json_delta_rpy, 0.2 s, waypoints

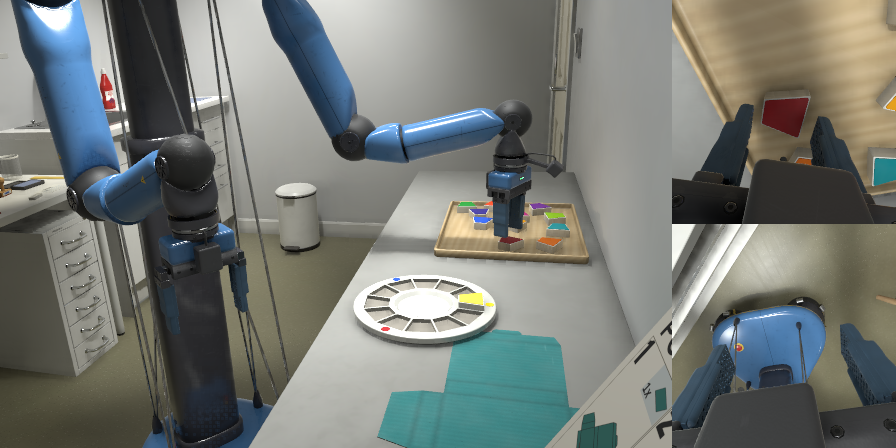R 438 -142 87, 0 0 -100, 0 -100 0, 94. L 419 526 52, 0 0 -100, -22 97 0, 52. Camera 1193 -393 474, -80 51 -32, 55 83 -6

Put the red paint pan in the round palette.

{"right": {"position": {"x": 0.0, "y": -0.2, "z": 0.2}}, "left": {"position": {"x": 1.8, "y": 1.5, "z": -5.6}, "rotation": {"roll": 0.0, "pitch": 0.0, "yaw": -0.1}}}
